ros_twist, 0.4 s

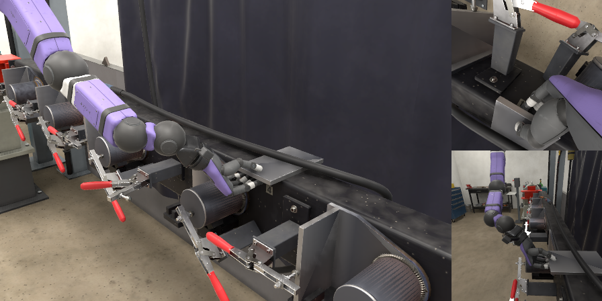R 621 323 989, 32 95 0, 8 -3 -100, 12, tips 15 33 122, 21 63 123, 4 57 124, -13 55 120, -28 58 108. Base. Camera 1280 -346 1436, -70 61 -38, 65 76 0

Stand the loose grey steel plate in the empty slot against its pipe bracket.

twist: {linear: {x: 0.000, y: 0.000, z: 0.000}, angular: {x: 0.00, y: 0.00, z: 0.00}}
gripper: {position: 0.000}
thumb: {thumb_x: 0.015, thumb_y: 0.090, thumb_z: -0.056}
index: {index_x: -0.002, index_y: -0.056, index_z: -0.018}
middle: {middle_x: 0.002, middle_y: -0.029, middle_z: -0.014}
ring: {ring_x: 0.002, ring_y: -0.017, ring_z: -0.006}
little: {little_x: 0.000, little_y: 0.000, little_z: 0.000}
cmd_vel: {linear: {x: 0.000, y: 0.000}, angular: {z: 0.000}}
